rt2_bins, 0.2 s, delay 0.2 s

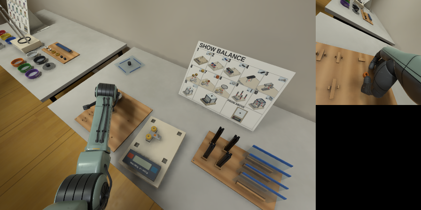R 424 633 15, 1 4 -100, 24 97 4, 15, tips 22 32 128, 23 80 130, 8 52 90, -13 48 80. Base. Camera 347 68 661, 34 50 -79, 80 -60 -3

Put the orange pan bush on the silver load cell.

0 128 128 125 128 128 128 222 128 128 128 128 128 128 128 128 128 128 128 128 128 128 128
